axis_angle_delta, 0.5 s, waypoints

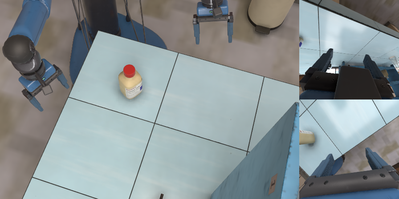R 509 -380 182, 20 8 -98, 33 -94 -1, 94. L 559 169 184, 49 -9 -87, 50 84 20, 94. Camera 1069 -338 1237, -36 19 -92, 46 89 1

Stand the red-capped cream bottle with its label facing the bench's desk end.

left position: -0.8 -3.1 0.4; rotation: 0.56 -0.09 -0.83 15.5
